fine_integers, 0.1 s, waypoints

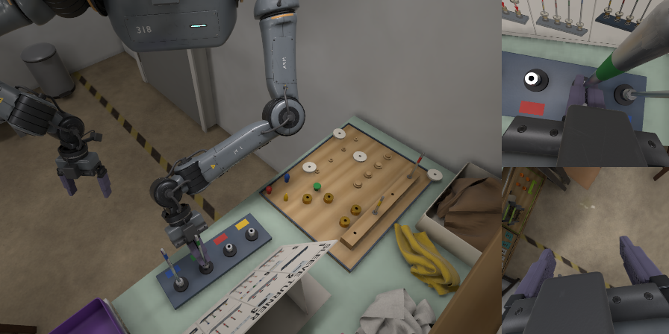R 303 -301 893, 25 -5 -97, -18 -98 0, 94. L 509 14 823, 54 34 -77, 53 -85 0, 7. Base. Camera 874 127 1632, -63 4 -77, 9 100 -2
30289,-30121,89326,30809,-2721,3983,9400,50923,1450,82259,-26874,-7725,-9568,697,0,0,0

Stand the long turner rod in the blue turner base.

30298,-30104,89307,30887,-2576,3850,9400,50901,1422,82158,-26851,-7883,-9558,2197,-30,2,6
